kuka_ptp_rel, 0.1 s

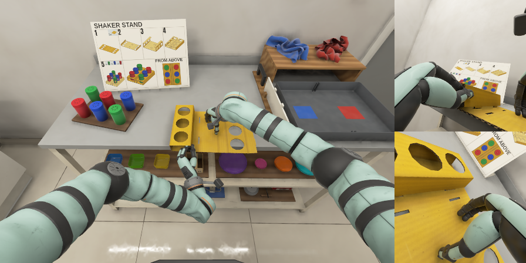R joints 63 27 -52 68 60 -65 45, 631 -61 834, 1 0 -100, 92 40 1, 59, tips 13 3 105, 18 75 105, 4 75 105. L joints 67 7 -112 70 47 -156 -108, 519 23 839, 97 -20 -15, -24 -79 -57, 0, tips 23 -40 102, 16 -46 105, 4 -36 101. Torso joints 245. Base. Head 0 42. Camera 139 0 1368, 65 0 -76, 0 -100 0

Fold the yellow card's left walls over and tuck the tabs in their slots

R: PTP_REL {A1 0.03, A2 0.09, A3 0.03, A4 0.24, A5 0.02, A6 -0.18, A7 0.16}
R: GRIP(64.7)
L: PTP_REL {A1 -0.34, A2 0.12, A3 0.37, A4 0.08, A5 -0.59, A6 -0.07, A7 -0.27}
L: GRIP(0.6)
